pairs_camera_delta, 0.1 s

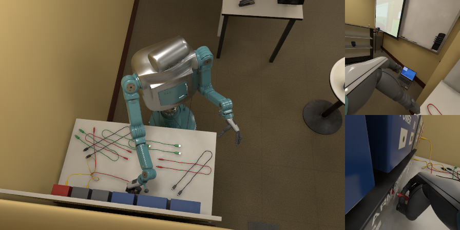R -252 511 1701, -3 79 61, -99 -10 9, 0, tips 16 37 106, 18 57 109, 7 46 62. L 348 156 1638, -35 90 27, -89 -41 21, 96, tips 15 12 123, 21 -106 124, 4 -106 125. Base. Camera 1781, -4 -38 -92

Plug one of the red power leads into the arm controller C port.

R: position x=+0 y=+5 z=-7 rotation rx=-0.3 ry=+0.0 rz=-0.1 grip=+1 thumb thumb_x=+4 thumb_y=+18 thumb_z=-12 index index_x=+4 index_y=-19 index_z=-13 middle middle_x=+0 middle_y=+0 middle_z=+0 | L: position x=+0 y=+0 z=+0 | base forward=+0 left=+0 turn_left=+0.0
